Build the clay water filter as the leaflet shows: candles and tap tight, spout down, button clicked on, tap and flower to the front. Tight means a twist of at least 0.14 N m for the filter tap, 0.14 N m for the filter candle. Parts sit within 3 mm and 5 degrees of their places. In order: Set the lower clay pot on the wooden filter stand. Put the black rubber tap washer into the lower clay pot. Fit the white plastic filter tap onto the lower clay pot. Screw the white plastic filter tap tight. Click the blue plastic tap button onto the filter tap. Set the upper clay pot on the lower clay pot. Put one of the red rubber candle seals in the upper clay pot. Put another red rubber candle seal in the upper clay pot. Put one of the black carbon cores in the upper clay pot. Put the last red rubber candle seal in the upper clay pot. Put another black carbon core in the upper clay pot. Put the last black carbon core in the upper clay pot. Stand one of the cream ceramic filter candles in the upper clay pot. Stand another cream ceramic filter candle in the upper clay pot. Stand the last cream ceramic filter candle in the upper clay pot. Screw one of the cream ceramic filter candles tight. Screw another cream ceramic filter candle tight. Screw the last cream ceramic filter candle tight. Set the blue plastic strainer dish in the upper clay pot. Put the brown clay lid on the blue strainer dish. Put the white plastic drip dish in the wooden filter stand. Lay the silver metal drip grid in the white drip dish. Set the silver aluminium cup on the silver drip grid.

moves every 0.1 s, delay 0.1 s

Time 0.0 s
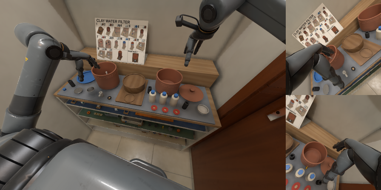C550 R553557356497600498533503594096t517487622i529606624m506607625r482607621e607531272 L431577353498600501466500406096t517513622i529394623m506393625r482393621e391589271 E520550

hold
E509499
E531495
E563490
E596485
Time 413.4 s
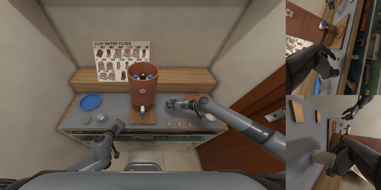C550 R558649354481565574404501473061t517508623i527585625m506585625r487540567e623580254 L461657308468588535443511419020t517479624i526428625m506456574r487460566e392598219 E500550

R499499501486500496500
R499498502486500497500
R500499502487500497500
R500499502488500496500
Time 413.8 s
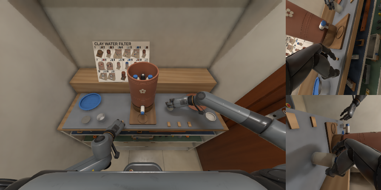C550 R558649354484579559404501473061t517508623i527585625m506585625r487540567e622576262 L461657308468588535443511419020t517479624i526428625m506456574r487460566e392598219 E500550

R500500502490500497500
R499500502492500498500
R499500500494500499500
R500500501497500499500
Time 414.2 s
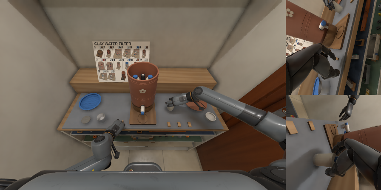C550 R558649355488587547404501473061t517508623i527585625m506585625r487540567e621575266 L461657308468588535443511419020t517479624i526428625m506456574r487460566e392598219 E500550

R500501500498500499500
hold
hold
R499500500
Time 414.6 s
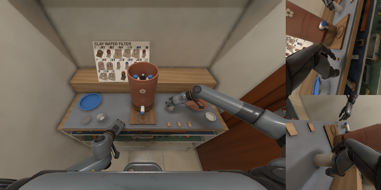C550 R558649355489589545404502473061t517508623i527585625m506585625r487540567e620575267 L461657308468588535443511419020t517479624i526428625m506456574r487460566e392598219 E500550

hold
R499499500
R499499499
hold
hold
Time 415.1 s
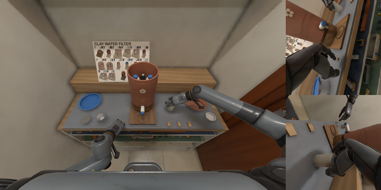C550 R558649355489589545404502473061t517508623i527585625m506585625r487540567e620575267 L461657308468588535443511419020t517479624i526428625m506456574r487460566e392598219 E500550

Rt500503500i500497500m500497500
Rt500506500i500495500m500495500
Rm500495500
Rt500505500i500495500m500494499
Rt500504500i500495500m500494499
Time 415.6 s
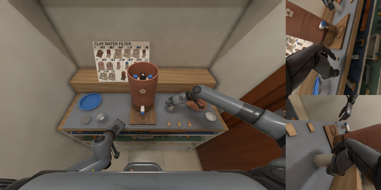C550 R558649355489589545404502473050t517513623i527580625m506580625r487540567e620575267 L461657308468588535443511419020t517479624i526428625m506456574r487460566e392598219 E500550

Rt500504500i500495500m500495500
Rt500504500i500495500m500495500
Rt500499500i500495500m500496500
Rt500498500i500495500m500498500
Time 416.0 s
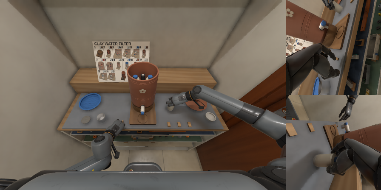C550 R558649355489589545404502473043t517515624i526574625m506574625r487540567e620575267 L461657308468588535443511419020t517479624i526428625m506456574r487460566e392598219 E500550

Rt500508499i500497499m500497499r500500499
Rt501518498i500495499m500495499r500500497
Rt502525495i499492498m500492497
Rt502522496m500491497r500500497
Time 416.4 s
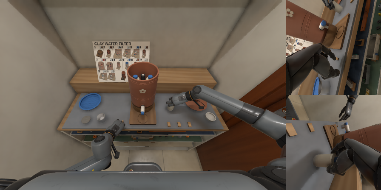C550 R558649355489589545404502473040t516517623i526574625m506574624r487540564e620575267 L461657308468588535443511419020t517479624i526428625m506456574r487460566e392598219 E500550

Rt502522496i499489498m500489497r500500497
Ri499488498r500500497
Rr500500497
Ri499489498r500500497
hold
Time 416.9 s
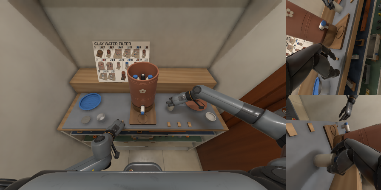C550 R558649355489589545404502473039t516517624i526573625m506573624r487540560e620575267 L461657308468588535443511419020t517479624i526428625m506456574r487460566e392598219 E500550

R500497500r500501498 L500497499
R500492500e501490501 L500492499e499492500
R500485500e500483501 L500486500e500485500
R500480500r500501499e500480500 L500481500e500480500
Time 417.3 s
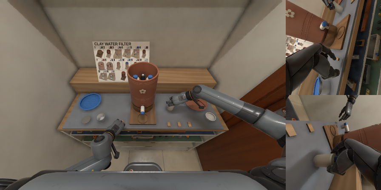C550 R558649355489589545404502473039t516517624i526573625m506573624r487541558e621573267 L461656308468588535443511419020t517479624i526428625m506456574r487460566e392597219 E500550

R500476499e501478499 L500477500e499478500
R500472500e502476499 L500473500e498477500
R500475500r500501499e501477500 L500476500e499478500
R500478500e500478500 L500478500e500479499
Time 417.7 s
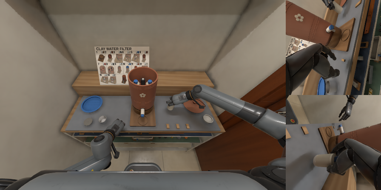C550 R558647355489589545404502473039t516517624i526573625m506573624r487542557e621573267 L461655308468588535443511419020t517479624i526428625m506456574r487460566e391596219 E500550

R500479500e500479500 L500478500e500478499
R500477500e500478500 L500477500e499477500
R500477499e500478500 L500478499e499478500
R500478499e501478500 L500479499e499479500
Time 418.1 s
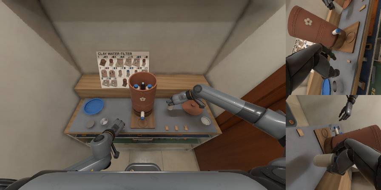C550 R558647355489589545404502473039t516517624i526573625m506573624r486543556e621573267 L461655308468588535443511419020t517479624i526428625m506456574r487460566e391596219 E500550

R500480500e500480500 L500481500e500480499
R500479500e500480500 L500479500e500479499
R500479500e500479500 L500479500e500479499
R500479499e500478500 L499479500e500479500
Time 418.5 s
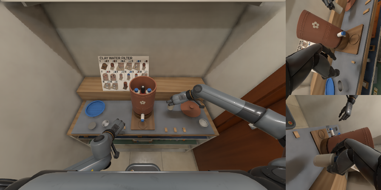C550 R558647355489589545404502473039t516517624i526573625m506573624r486543556e621573267 L461655308468588535443511419020t517479624i526428625m506456574r487460566e391596219 E500550

R500479499e500479500 L499479500e499479500
R500480500e500480500 L500481500e500480500
R500479500e500480500 L500480500e500480500
R500480500e500480500 L500480500e500480500
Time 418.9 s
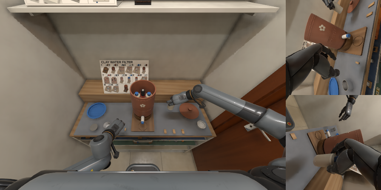C550 R558647355489589545404502473039t516517624i526573625m506573624r486543556e621573267 L461655308468588535443511419020t517479624i526428625m506456574r487460566e391596219 E500550

R500484500e499482500 L500484499e501481499
R499489500e499487501 L500490499e501485499
Re499494500 L500496500e501493500
Rt503522495 Le500499500
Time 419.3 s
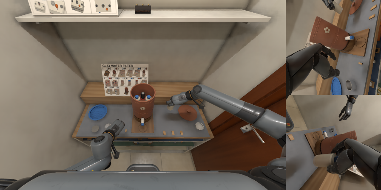C550 R558649355489589545404502473039t516517624i526573625m506573624r486543556e620575268 L461657308468588535443511419020t517479624i526428625m506456574r487460566e392598219 E500550

hold
hold
hold
R499495499
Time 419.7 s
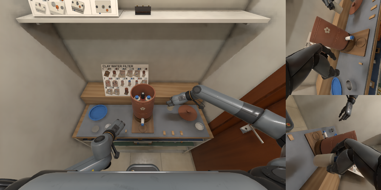C550 R558649355489589545404502473039t517517624i526573625m506573624r486543556e620575267 L461657308468588535443511419020t517479624i526428625m506456574r487460566e392598219 E500550

R498490500
R496482502
R494475503
R492468503
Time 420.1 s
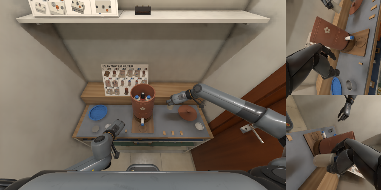C550 R557644355489589545404502473039t517517624i526573625m506573624r486543556e621572268 L461657308468588535443511419020t517479624i526428625m506456574r487460566e392598219 E500550

R490461503e504482503
R489457504500501500500e503481504
R489457505e501483505
R487459506
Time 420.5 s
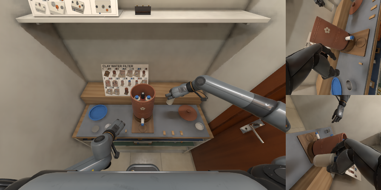C550 R552627357489589545404502474039t517517623i526573625m506573624r486543556e622565269 L461657308468588535443511419020t517479624i526428625m506456574r487460566e392598219 E500550

R484462507
R479466508500501500500
R474472510500502500500
R468479512
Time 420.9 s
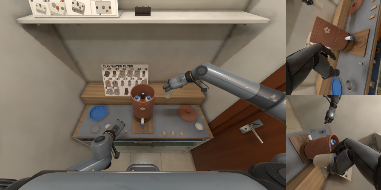C550 R544611360490589545403502475039t517517623i526573625m506573624r486543556e620562275 L461657308468588535443511419020t517479624i526428625m506456574r487460566e392598219 E500550

R464484514500501500500
R463488515500502500500
R464492514e481502525
R465495512500501501500e481501523
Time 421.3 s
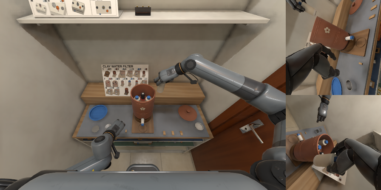C550 R528605366491589544403502477039t517517623i526573625m506573624r486543556e612564286 L461657308468588535443511419020t517479624i526428625m506456574r487460566e392598219 E500550

R467496511501501501500
R468498511501501500500
R469500511
R472502510501501500500
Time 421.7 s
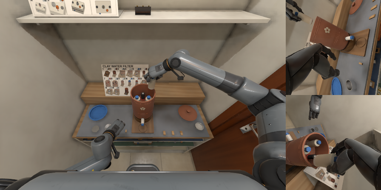C550 R514604371492589545402502478039t517518623i526573625m506573624r486543556e602565296 L461657308468588535443511419020t517479624i526428625m506456574r487460566e392598219 E500550

R476505508
R482509507500501501500
R487513505
R492515503501501500500
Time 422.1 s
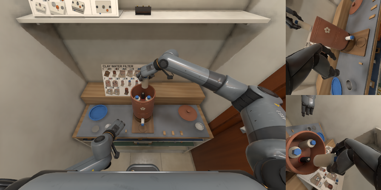C550 R504607375492589545402502480039t517518623i526573625m506573624r486543556e595568300 L461657308468588535443511419020t517479624i526428625m506456574r487460566e392598219 E500550

R496517502501501500500
R498517502t501522495
R499516501
R500515500
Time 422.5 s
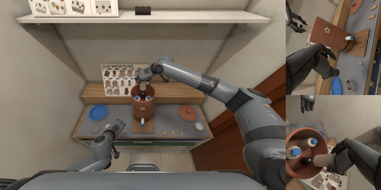C550 R502615376493589545402502481039t517518623i526573625m506573624r486543556e593572300 L461657308468588535443511419020t517479624i526428625m506456574r487460566e392598219 E500550

R500514499
R500512499
R500510499
R500506500
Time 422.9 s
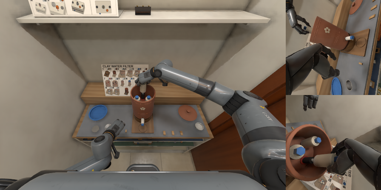C550 R502621376492589545402502481039t517518623i526573625m506573624r486543556e592574299 L461657308468588535443511419020t517479624i526428625m506456574r487460566e392598219 E500550

R500503500
hold
hold
hold
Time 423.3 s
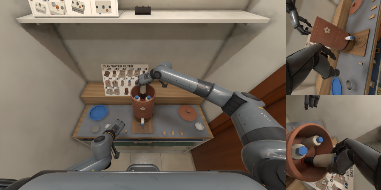C550 R502623376492589545402502481039t517518623i526573625m506573624r486543556e592575299 L461657308468588535443511419020t517479624i526428625m506456574r487460566e392598219 E500550

R500500500499501499500
R500501501497500499500
R500503502496500500500
R499504502497500500500
R500505500
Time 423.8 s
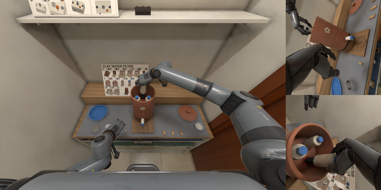C550 R502624377493591541402501481039t517518623i526573625m506573624r486543556e590575300 L461657308468588535443511419020t517479624i526428625m506456574r487460566e392598219 E500550

R500504499
R500504499
R500504499
hold
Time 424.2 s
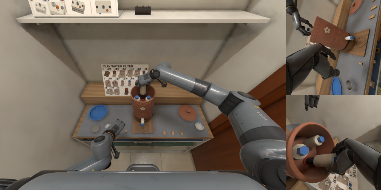C550 R502626377493591541402502481039t517518623i526573625m506573624r486543556e590576300 L461657308468588535443511419020t517479624i526428625m506456574r487460566e392598219 E500550

R500501500
hold
hold
hold
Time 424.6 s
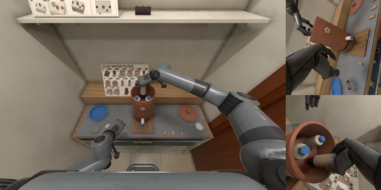C550 R502627377494591541402502481039t517518623i526573625m506573624r486543556e590576300 L461657308468588535443511419020t517479624i526428625m506456574r487460566e392598219 E500550

R500500499
hold
R500502500
R500502500
R500502499e500497501
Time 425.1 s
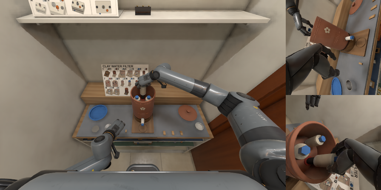C550 R502628377494591541402502481039t517518623i526573625m506573624r486543556e589576300 L461657308468588535443511419020t517479624i526428625m506456574r487460566e392598219 E500550

R500502499e500497501
R500503500e500500501
R500504499
R500503499
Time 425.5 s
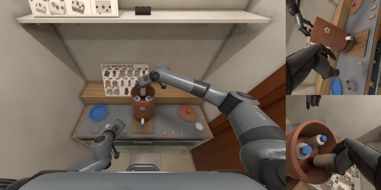C550 R502629377494591541402502481039t517518623i526573625m506573624r486543556e589575300 L461656308468588535443511419020t517479624i526428625m506456574r487460566e392598219 E500550

R500504499
R500505499
R500504500
R500502500
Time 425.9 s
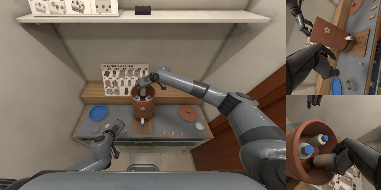C550 R502631377494591541402502481039t517518623i526573625m506573624r486543556e589576300 L461656308468588535443511419020t517479624i526428625m506456574r487460566e392598219 E500550

hold
hold
hold
R500501500
R500503500
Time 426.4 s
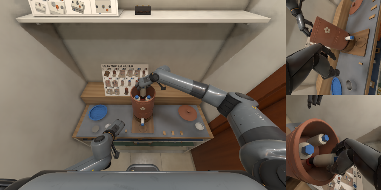C550 R502631377494591541402502481039t516518623i526573625m506573624r486543556e589577300 L461656308468588535443511419020t517479624i526428625m506456574r487460566e392598219 E500550

R500506499
R500507500
R500508500
R500508499
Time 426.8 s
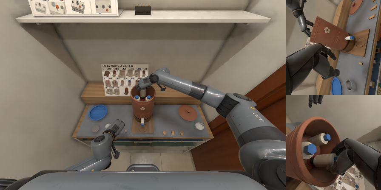C550 R502635377493591541402502481039t516518623i526573625m506573624r486543556e588578300 L461656308468588535443511419020t517479624i526428625m506456574r487460566e392598219 E500550

R500508499
R500508500
R500507500
R500506500
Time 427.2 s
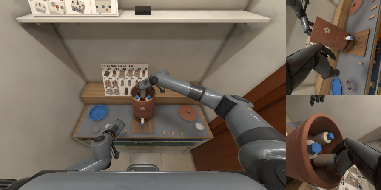C550 R502638377494591541402502481039t516518623i526573625m506573624r486543556e587580300 L461656308468588535443511419020t517479624i526428625m506456574r487460566e392598219 E500550

R500505500
R500505499
R500504499
R501503500
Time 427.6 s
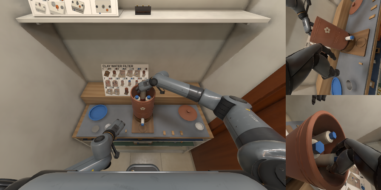C550 R501641377493591541402502481039t516518623i526573625m506573624r486543556e587581299 L461656308468588535443511419020t517479624i526428625m506456574r487460566e392598219 E500550

R501502500
R500502500
hold
R500501501
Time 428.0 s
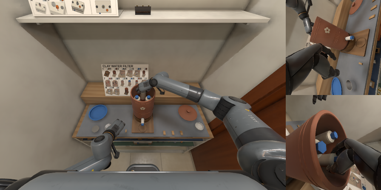C550 R502642377494591541402502481039t517518623i526574625m506573624r486543556e587581300 L461656308468588535443511419020t517479624i526428625m506456574r487460566e392598220 E500550

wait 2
R500500501
Rt502516497i499491498m500492498
R500499501t501505499i500497499m500497499
Rt500499500i500501500m500501500
Rt500499500i500501500
Rt499499500i500502500m500502500
R500500500t500498500i500502500m500502500
Rt500496500i500505500m500505500r500499502
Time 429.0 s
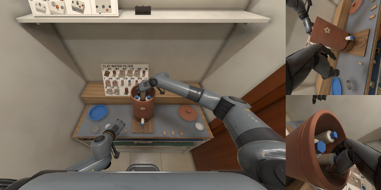C550 R502641377494591541402502481044t517515623i526576625m506576625r486543556e587581299 L461656308468588535443511419020t517479624i526428625m506456574r487460566e392598219 E500550

Rt500497500r500499505
Rt500499500i500503500r500498506
Rt500501500r500498506
Rr500499505
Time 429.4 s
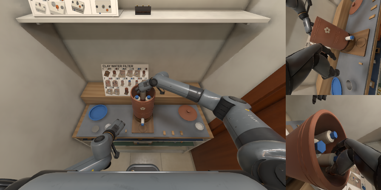C550 R502641377494591541402502481051t517513623i527580625m506580625r487540563e587581299 L461656308468588535443511419020t517479624i526428625m506456574r487460566e392598219 E500550

Rr500500504
hold
hold
R500498500
R500496500
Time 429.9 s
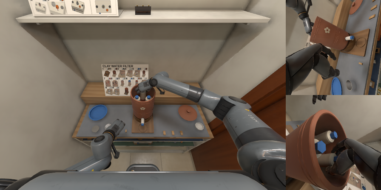C550 R502641377494591541402502481050t517513623i527580625m506580625r487540566e587581299 L461656308468588535443511419020t517479624i526428625m506456574r487460566e392598219 E500550

R500493500
R500491500
R500488500
R500485500
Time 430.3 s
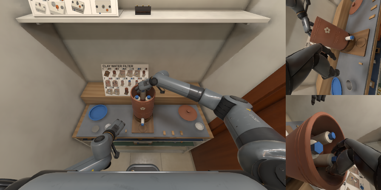C550 R502638377494591541402502481050t517513623i527580625m506580625r487540566e588579300 L461656308468588535443511419020t517479624i526428625m506456574r487460566e392598219 E500550

R500483500500499500500
R500482500500498500500
R501483500500496500500
R501483500500493500500
